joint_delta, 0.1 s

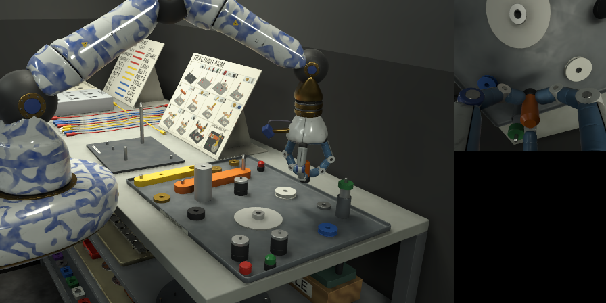R joints -4 52 -33 75 30 60 -74, 614 -153 93, 4 -1 -100, 76 65 2, 16, tips 0 -16 131, 14 8 132, -14 8 132. Torso joints 588. Base. Camera -49 -956 499, 47 82 -32, 87 -49 3

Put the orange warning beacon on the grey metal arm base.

R415460486590503464507485t500512491i483490486m517491486 B500500500
